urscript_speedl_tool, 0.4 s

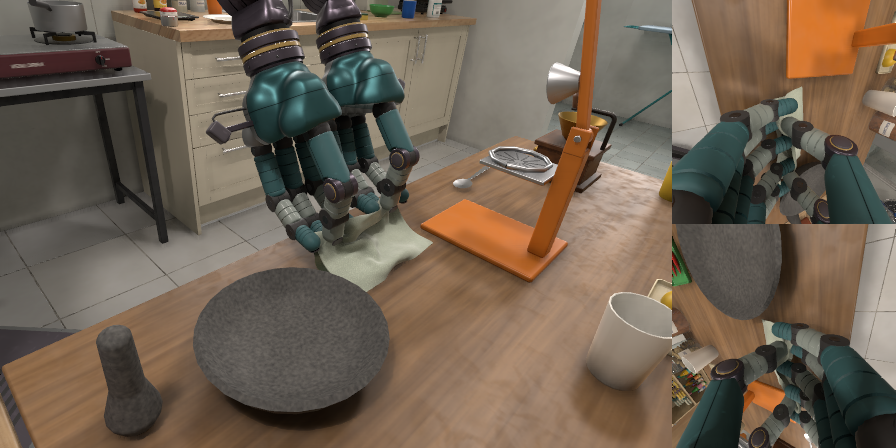R 11 332 537, 36 89 -29, -54 45 71, 0, tips 0 -8 229, 37 -7 228, 0 17 238, -37 -4 230. L 103 329 640, 33 88 -33, 63 -47 -62, 0, tips 0 9 229, 37 10 228, 0 -16 237, -37 4 228. Camera 399, 4 52 86, 100 -7 0

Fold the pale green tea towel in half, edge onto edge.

speedl(in_tool([0.010, 0.084, 0.002, 0.00, 0.00, 0.00]), a=5) # right
rq_move(255) # right
set_thumb([0.000, 0.000, 0.000]) # right
set_index([0.000, 0.000, 0.000]) # right
set_middle([0.000, 0.000, 0.000]) # right
set_ring([0.000, 0.000, 0.000]) # right
speedl(in_tool([0.002, -0.093, 0.009, 0.00, 0.00, 0.00]), a=5) # left
rq_move(255) # left
set_thumb([0.000, 0.000, 0.000]) # left
set_index([0.000, 0.000, 0.000]) # left
set_middle([0.000, 0.000, 0.000]) # left
set_ring([0.000, 0.000, 0.000]) # left
